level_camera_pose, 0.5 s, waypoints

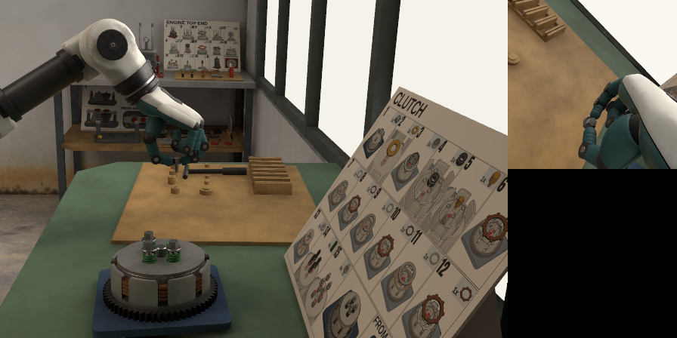R -113 269 924, 0 100 0, 96 0 26, 5, tips 18 32 107, 19 59 108, 7 45 63, -10 43 56, -22 41 51. Base. Camera 1175, 1 28 96, 100 -4 0
R472567481500600500596500526005t500500500i500500500m500500500r500500500l500500500 B500500500

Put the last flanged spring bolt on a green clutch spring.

R476564439499600498595501469000t500506497i501492496
